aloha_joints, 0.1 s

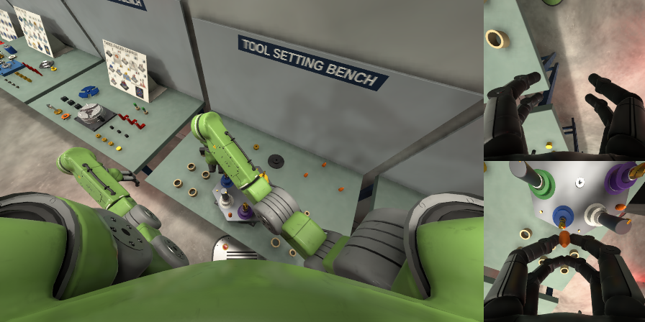R joints -41 -3 68 48 119 148 -18, 426 101 251, 0 0 -100, -100 3 0, 11, tips 17 -13 146, 18 14 146, -18 5 142, -18 -5 142. L joints 50 -7 56 54 48 -131 -48, 360 536 160, 0 0 -100, -71 71 0, 71, tips 18 43 146, 18 -43 147, -18 -43 147, -18 43 147. Torso joints 837. Base. Head 0 60. Camera 99 3 867, 50 0 -87, 0 -100 0
[0.881, -0.119, 0.985, 0.948, 0.832, -2.282, -0.838, 0.56, 0.018, 0.043, 0.146, 0.018, -0.043, 0.147, -0.018, -0.043, 0.147, -0.018, 0.043, 0.147, -0.716, -0.052, 1.192, 0.832, 2.080, 2.589, -0.310, 0.09, 0.017, -0.013, 0.146, 0.018, 0.014, 0.146, -0.018, 0.005, 0.142, -0.018, -0.005, 0.142, 0.837, 0.000, 0.000, 0.000, -0.001, 1.048]

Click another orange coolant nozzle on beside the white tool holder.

[0.880, -0.129, 1.016, 0.925, 0.829, -2.279, -0.840, 0.56, 0.018, 0.043, 0.146, 0.018, -0.043, 0.147, -0.018, -0.044, 0.147, -0.018, 0.043, 0.147, -0.798, -0.062, 1.093, 0.910, 2.150, 2.513, -0.177, 0.00, 0.018, 0.010, 0.134, 0.020, -0.019, 0.127, -0.018, -0.019, 0.128, -0.018, 0.017, 0.128, 0.834, 0.000, 0.000, 0.000, -0.001, 1.048]
